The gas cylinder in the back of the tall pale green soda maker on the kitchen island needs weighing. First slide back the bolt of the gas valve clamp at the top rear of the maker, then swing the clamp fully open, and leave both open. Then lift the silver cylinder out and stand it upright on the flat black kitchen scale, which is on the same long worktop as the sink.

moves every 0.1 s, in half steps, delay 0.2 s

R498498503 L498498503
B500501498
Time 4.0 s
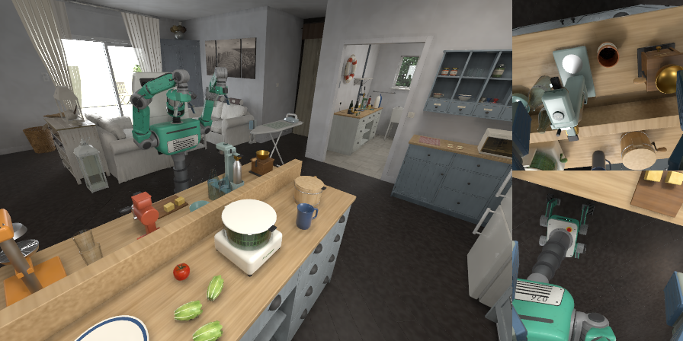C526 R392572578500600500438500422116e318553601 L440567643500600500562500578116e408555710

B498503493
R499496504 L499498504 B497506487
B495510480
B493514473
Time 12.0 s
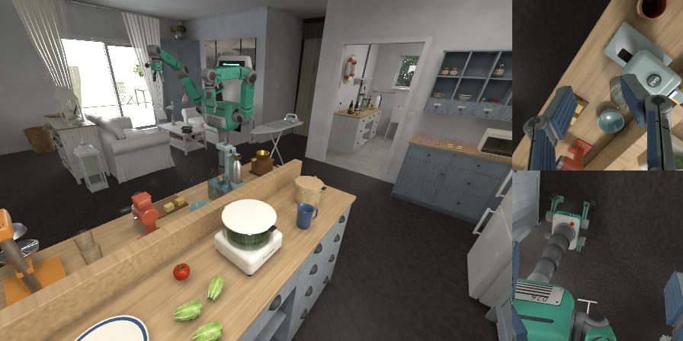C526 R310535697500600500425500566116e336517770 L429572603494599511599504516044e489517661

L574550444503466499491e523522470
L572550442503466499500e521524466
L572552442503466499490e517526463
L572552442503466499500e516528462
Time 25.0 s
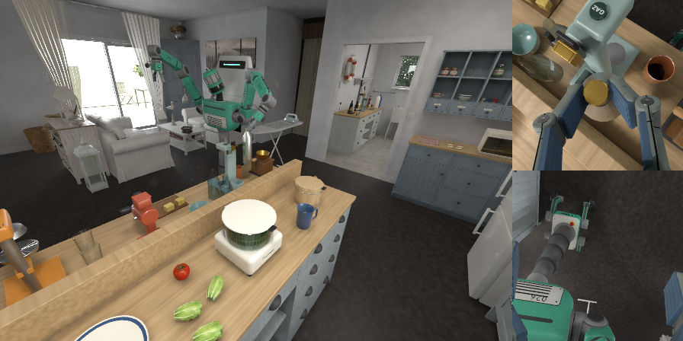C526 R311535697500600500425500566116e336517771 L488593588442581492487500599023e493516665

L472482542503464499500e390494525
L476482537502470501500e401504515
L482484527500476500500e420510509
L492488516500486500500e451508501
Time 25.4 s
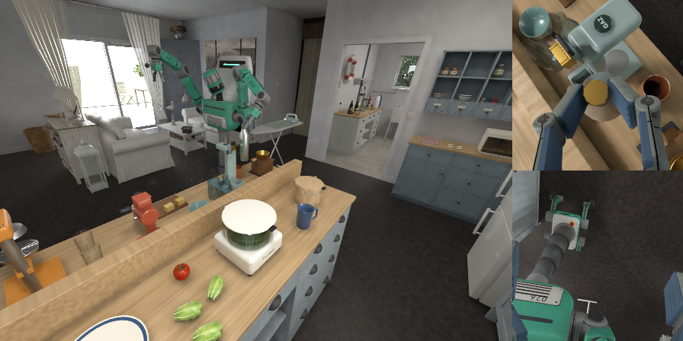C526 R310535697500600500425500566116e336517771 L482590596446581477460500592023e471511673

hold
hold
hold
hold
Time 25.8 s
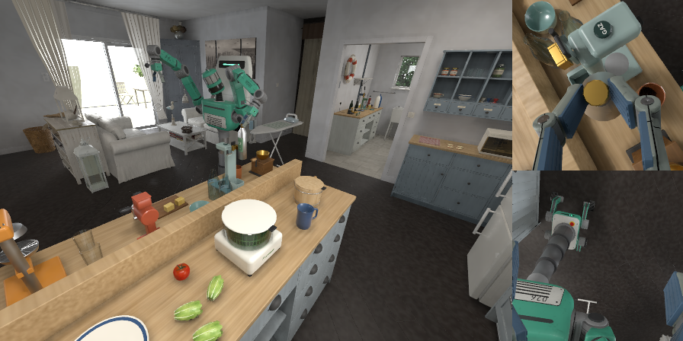C526 R310535697500600500425500566116e336517770 L480590598448581472453500588023e459513675

B497500499
B490500499
B482499500
B474499500
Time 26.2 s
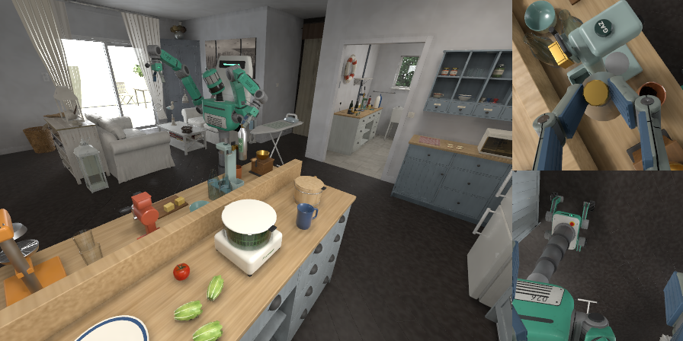C526 R311535697500600500425500566116e337517771 L480590598448581473453500588023e460513675

B466499500
B458499500
B451498499
B445498499
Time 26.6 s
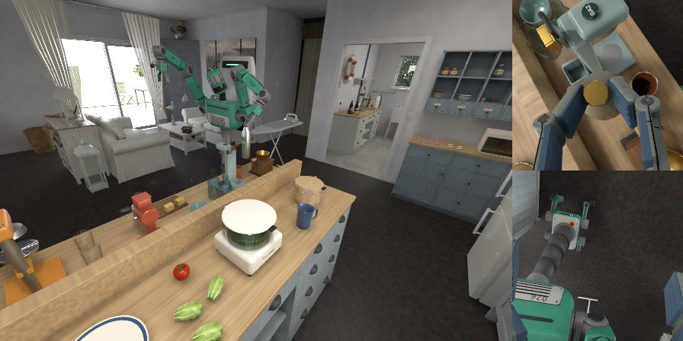C526 R320535709500600500425500566116e346516783 L489590609448581473453500588023e469512687

B440498499
B435498499
B431498499
B429498500
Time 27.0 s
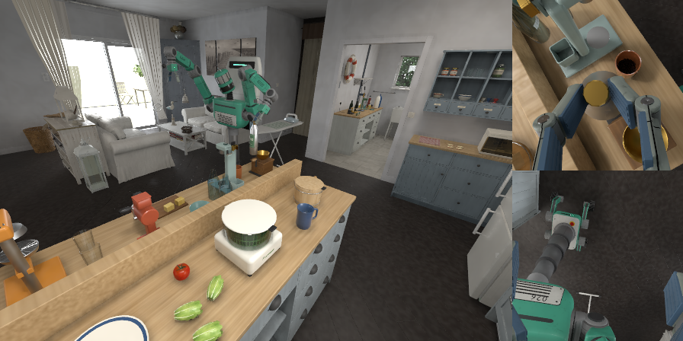C526 R335535728500600500425500566116e362516802 L504590628448581473453500588023e484513706

B428498500
B427498499
B427498499
B428498499
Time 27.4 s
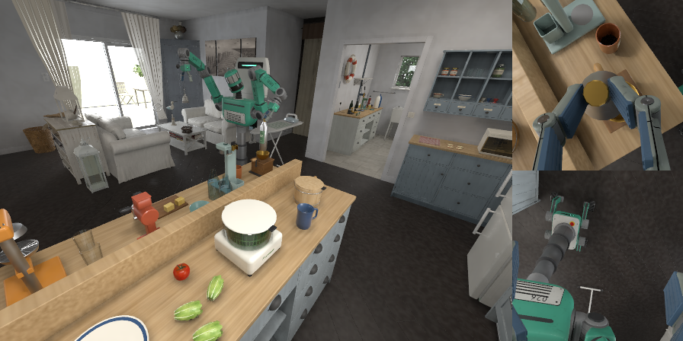C526 R353535749500600500425500566116e376517820 L521590649448581473453500588023e499513723

B431498499
B434498499
B438498500
B442498500
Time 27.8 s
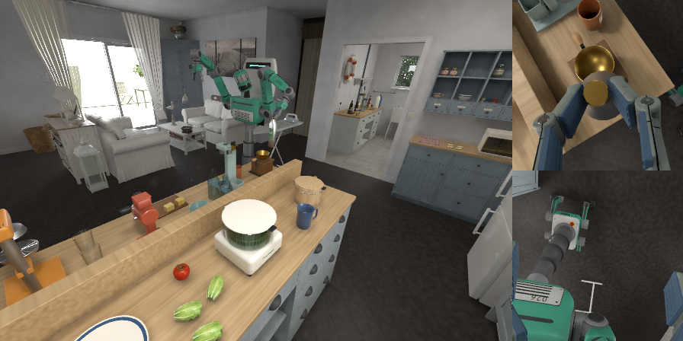C526 R374535776500600500425500566116e400517848 L542589675448581473454500589023e522513752

B448498499
B455499499
B462499500
B470499500
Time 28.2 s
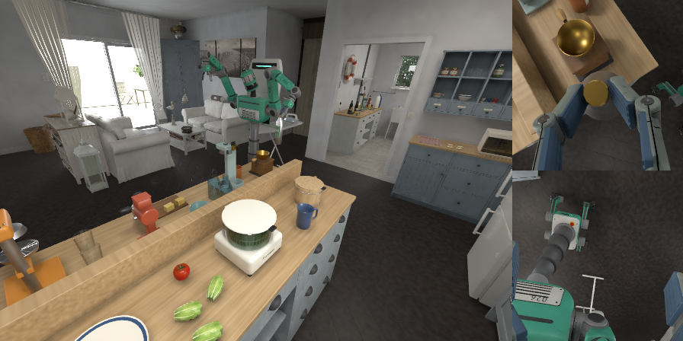C526 R388535793500600500425500566116e414517866 L556589692448581473454500589023e536513769

B478499499
B486500499
hold
B499503500
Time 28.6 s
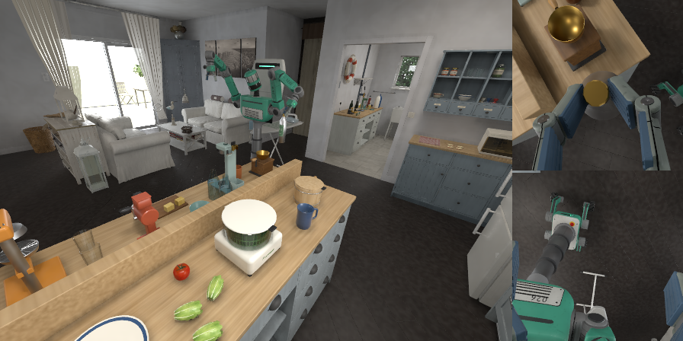C526 R395535801500600500425500567116e421517873 L563589700448581473454500589023e543513777

B501508501
B500514500
B500520500
B500526500
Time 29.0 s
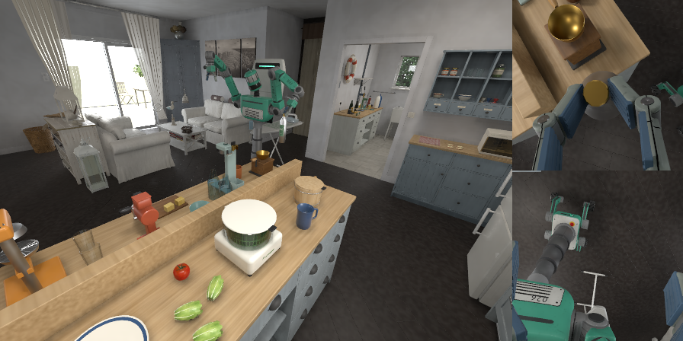C526 R394536800501600500425500566116e422517873 L563589699448581473454500589023e544513776

B501532500
B500537500
B500542500
B500547500
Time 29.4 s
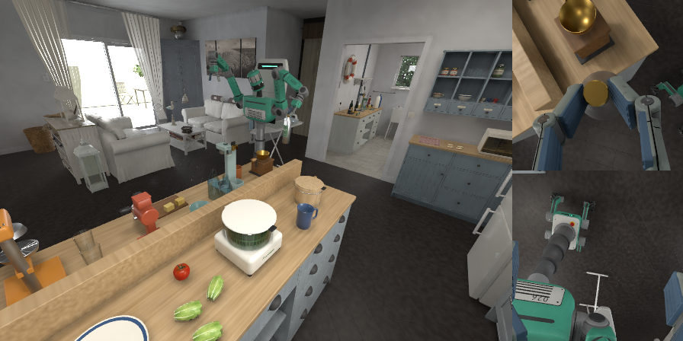C526 R405535791500600500425500566116e433517863 L574589690448581473454500589023e556513766

B500552500
B500556500
B500560500
B500563500
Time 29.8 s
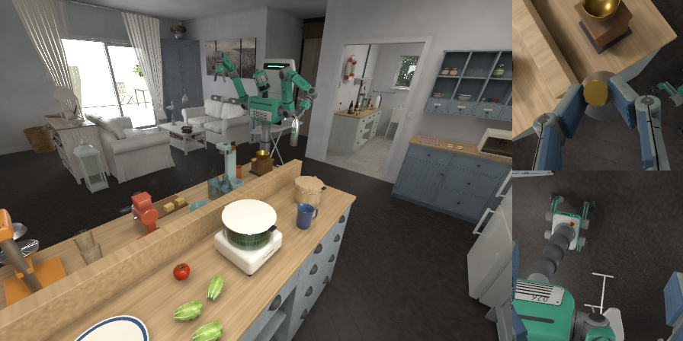C526 R419535779500600500425500566116e445517853 L588589677448581473454500589023e567513756

B500567500
B500570500
B500572500
B500573500
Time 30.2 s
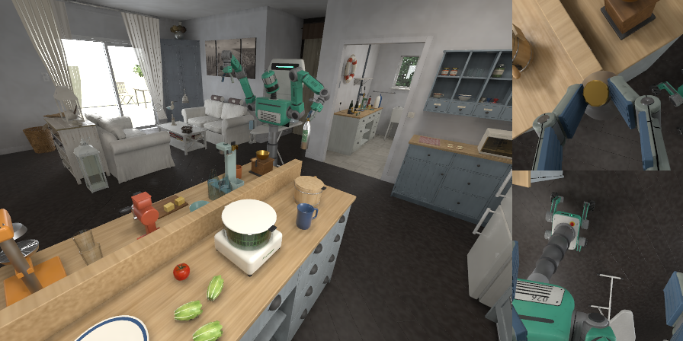C526 R439535761500600500425500566116e464517835 L608589659448581473454500589023e586513738

B500574500
B500576500
B500577500
B500577500
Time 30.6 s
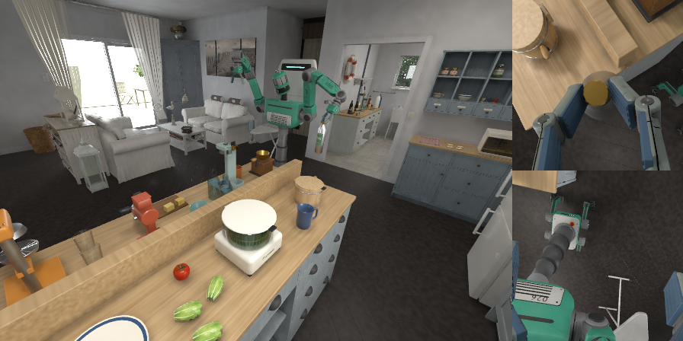C526 R466535737500600500425500566116e493517810 L635589636448581473454500589023e615513713

B500576500
B500575500
B500573500
B500571500
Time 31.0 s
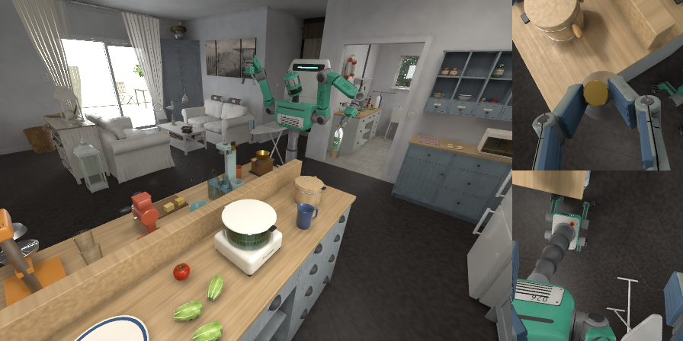C526 R491535715500600500425500566116e517517788 L659590614448581473454500589023e640513691

B500569500
B500567500
B500563500
B500560500
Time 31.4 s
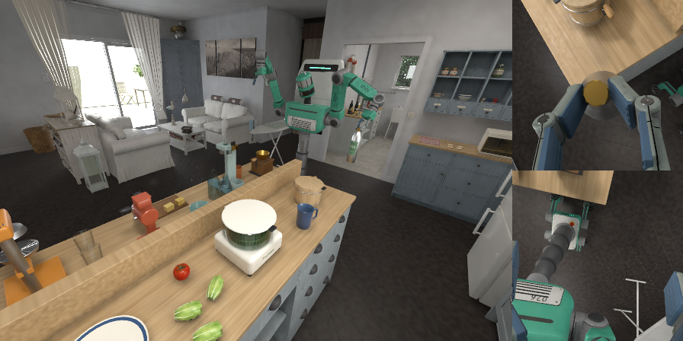C526 R513535695500600500425500566116e539517769 L681590594448581473454500589023e661513672

B500556500
B500552500
B500547500
B500542500
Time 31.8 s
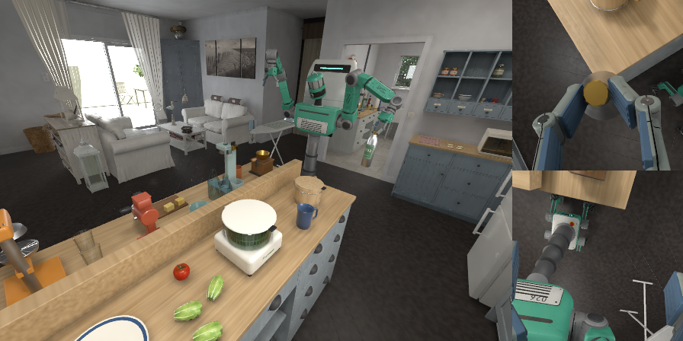C526 R529535681500600500425500566116e553517757 L697590580448581473454500589023e675513660

B500537500
B500531500
B500526500
B500520500
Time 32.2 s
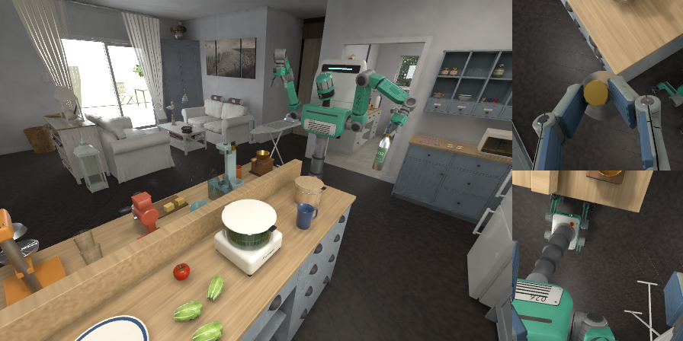C526 R542535670500600500425500566116e566517745 L710590569448581473454500589023e688513648

B500514500
B500508500
hold
B500504500
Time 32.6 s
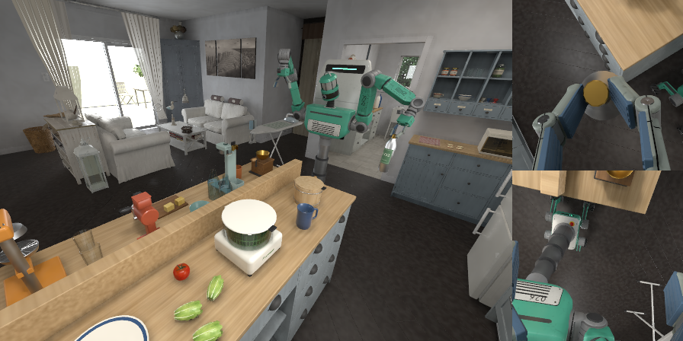C526 R548535665500600500425500566116e573517740 L716590563448581473454499589023e695512643

B500509500
B500516500
B500522500
B500528500
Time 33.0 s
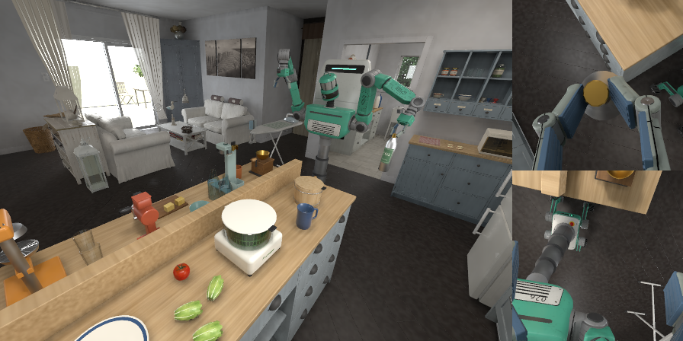C526 R548536665501600500425501567116e576517736 L716588563448581473454500589023e699513639

L514500493499500502500 B500534500
B500539500
B500543499
B500547499
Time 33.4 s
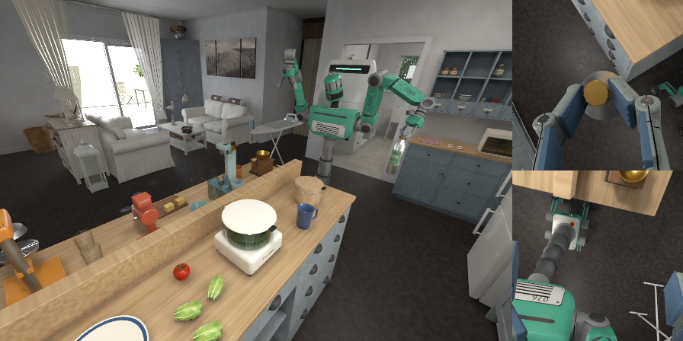C526 R560535654500600500425500566116e588517726 L728589553448581473454500589023e710513629

B500552500
L502492504 B500556500
B500560500
B500564500
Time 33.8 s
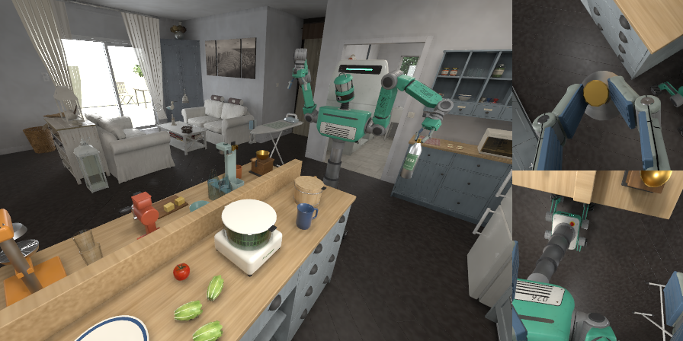C526 R574535642500600500425500567116e599517716 L742589540448581473454500589023e721513619

B500567500
B500570499
B500573499
B500574500
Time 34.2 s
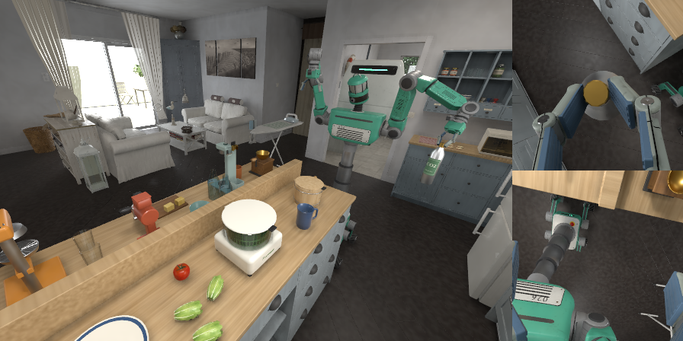C526 R594535624500600500425500567116e619517699 L762589522448581473454500589023e741513601

B500575500
B500576500
B500577499
B500576499
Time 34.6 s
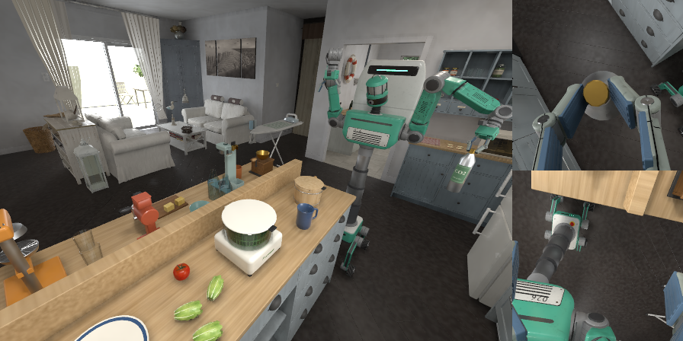C526 R618535603500600500425500567116e642517678 L786590501448581473454500589023e764513581

B500575500
B500575500
B500573500
B500572500
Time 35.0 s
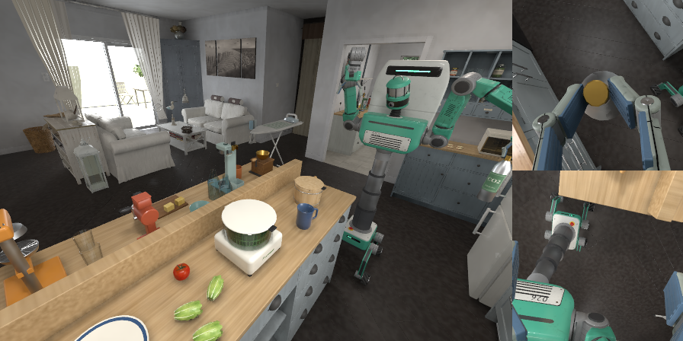C526 R645535578500600500426500567116e672517652 L813590477448581473454500589023e794513554

B500569500
B500566499
B500563499
B500560500
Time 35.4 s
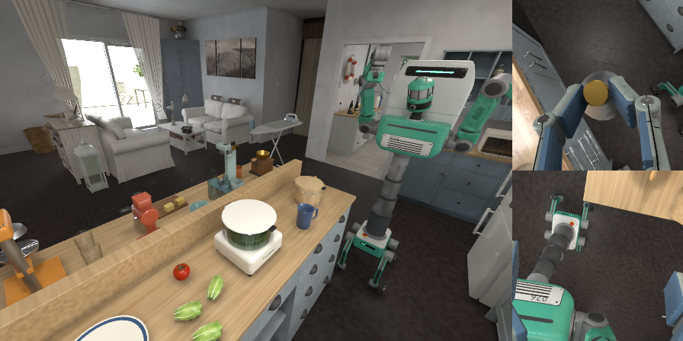C526 R667535559500600500426500567116e693517632 L835590457448581473454500589023e815513535

B500555500
B500551500
B500547500
B500542500
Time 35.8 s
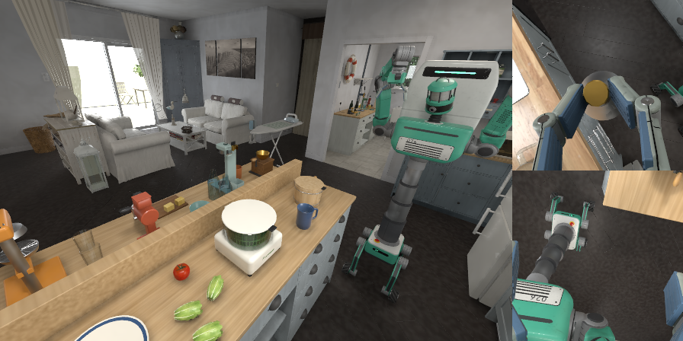C526 R683535545500600500426500567116e707517620 L850590442448581473454500589023e828512523

B500536500
B500531500
B500525499
B500519499
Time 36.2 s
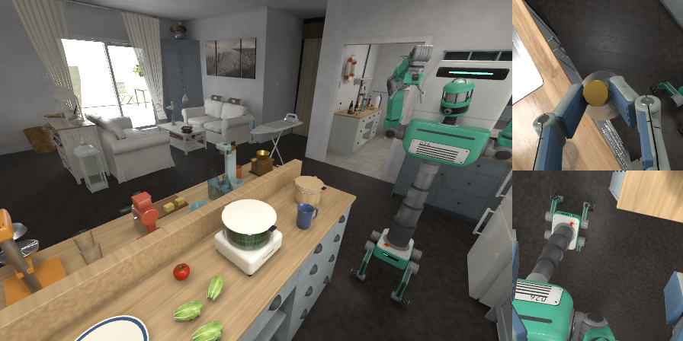C526 R697535532500600500426500567116e723517606 L864590430447581473454500589023e844512509

B500514500
B500508500
B501503500
B504500500
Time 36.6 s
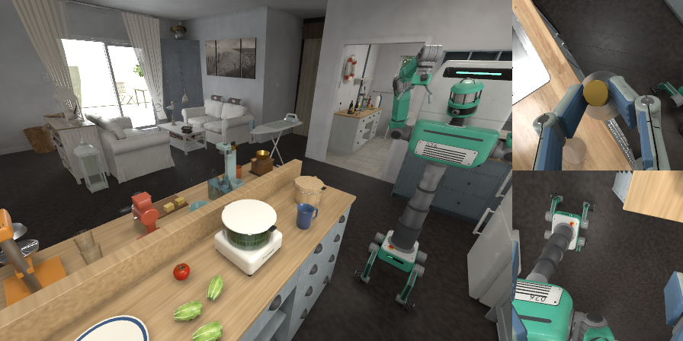C526 R701535528500600500426500567116e727517603 L869590426447581473455500589023e848512505

B509501500
B515501500
B520502500
B526502500
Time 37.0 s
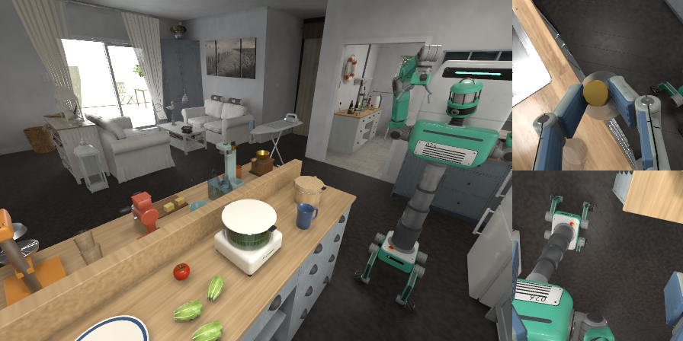C526 R698535527500600500426500567116e725517599 L866589425448581473455500589023e847512502

B531503500
B536502500
B541502500
B546503500
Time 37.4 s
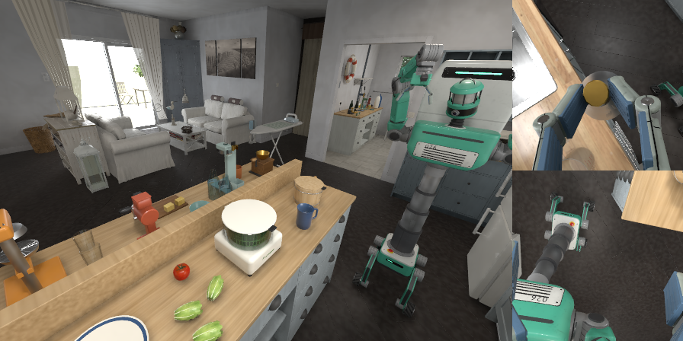C526 R692535516500600500426500567116e718517588 L859590413447581473454500589023e840513491

B550504499
B554504499
B558504500
B561504500
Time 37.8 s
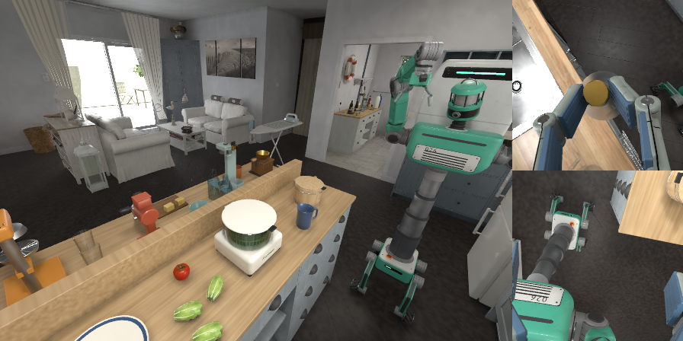C526 R678535500500600500426500567116e705517572 L845589397448581473455500589023e827513475

B565504499
B568505499
B570505500
B572505500
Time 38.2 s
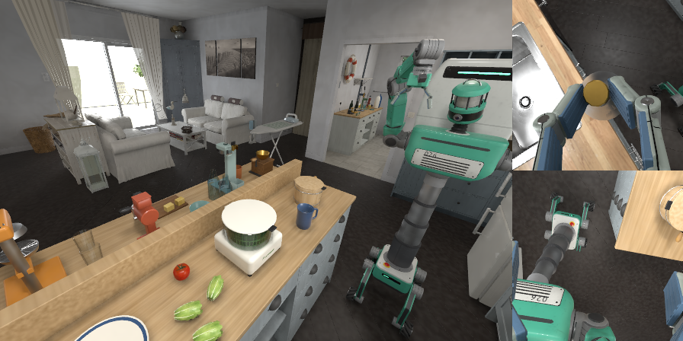C526 R664535482500600500426500567116e693517557 L831590379447581473455500589023e814513459

B574505500
B576506499
B576505499
B577505500
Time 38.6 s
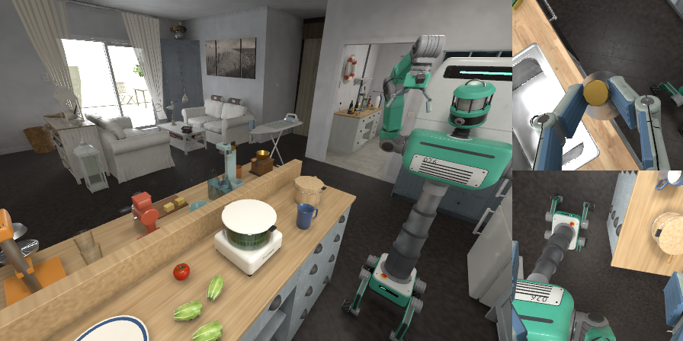C526 R642535454500600500426500567116e669517527 L809590351447581473455500589023e791513429

B577505500
B576506499
B575506499
B575506500
